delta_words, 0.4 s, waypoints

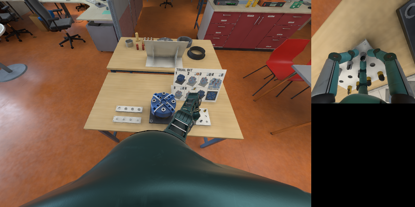R 280 806 338, 0 100 0, -32 0 95, 26, tips 0 -22 153, 18 10 153, -18 10 152. Camera 838, 0 85 53, 100 0 0

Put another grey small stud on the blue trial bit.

R down 1 close 10t500506500i496497500m504498500
